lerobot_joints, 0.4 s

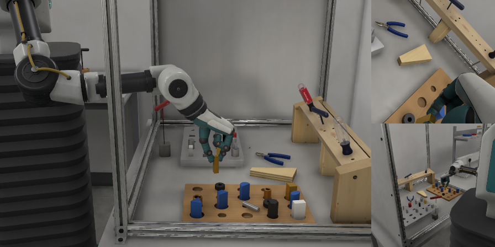R joints 4 43 89 44 -56 -2, 465 -485 891, 0 -1 -100, 100 1 0, 1, tips 15 35 124, 16 57 125, 7 45 62, -10 43 56, -22 42 51. Torso joints 439. Base. Camera 170 -1442 1315, 21 92 -32, 97 -22 -1
{"j1.pos": 4.2, "j2.pos": 43.4, "j3.pos": 88.7, "j4.pos": 44.0, "j5.pos": -56.1, "j6.pos": -1.9, "grip.pos": 1, "thumb_x.pos": 15.2, "thumb_y.pos": 35.1, "thumb_z.pos": 124.1, "index_x.pos": 16.0, "index_y.pos": 56.9, "index_z.pos": 125.0, "middle_x.pos": 6.6, "middle_y.pos": 44.9, "middle_z.pos": 62.3, "ring_x.pos": -9.9, "ring_y.pos": 42.8, "ring_z.pos": 56.0, "little_x.pos": -22.1, "little_y.pos": 42.0, "little_z.pos": 51.1, "t1.pos": 438.8, "forward.pos": 0.0, "left.pos": 0.0, "turn_left.pos": 0.0}

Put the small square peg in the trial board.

{"j1.pos": 7.6, "j2.pos": 39.0, "j3.pos": 90.9, "j4.pos": 50.5, "j5.pos": -62.5, "j6.pos": -19.2, "grip.pos": 1, "thumb_x.pos": 16.0, "thumb_y.pos": 46.9, "thumb_z.pos": 120.6, "index_x.pos": 17.8, "index_y.pos": 45.6, "index_z.pos": 120.9, "middle_x.pos": 6.6, "middle_y.pos": 44.9, "middle_z.pos": 62.1, "ring_x.pos": -9.9, "ring_y.pos": 43.0, "ring_z.pos": 55.7, "little_x.pos": -21.8, "little_y.pos": 42.1, "little_z.pos": 51.3, "t1.pos": 438.8, "forward.pos": -0.2, "left.pos": -0.1, "turn_left.pos": 0.0}
